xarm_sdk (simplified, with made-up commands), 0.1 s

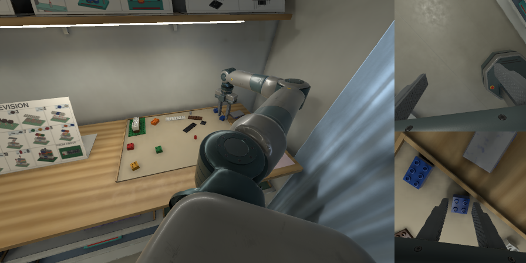R 149 -863 37, 0 1 -100, -89 45 0, 45. L 495 488 425, 0 0 -100, 0 -100 0, 128. Base. Head -72 41. Camera 77 -81 578, 23 -72 -66, -95 -30 0
right.set_servo_cartesian([149.2, -863.3, 37.5, 180.0, 0.3, -116.5])
right.set_gripper_position(301)
left.set_servo_cartesian([494.6, 488.5, 424.8, 180.0, 0.1, 0.0])
left.set_gripper_position(850)
base.move(0.0, 0.0, 0.0)
head.move(-72.4, 41.3)

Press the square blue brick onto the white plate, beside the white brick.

right.set_servo_cartesian([149.7, -863.6, 30.4, 180.1, 0.3, -116.5])
left.set_servo_cartesian([494.5, 488.4, 424.9, 180.0, 0.1, 0.0])
base.move(0.1, 0.0, 0.0)
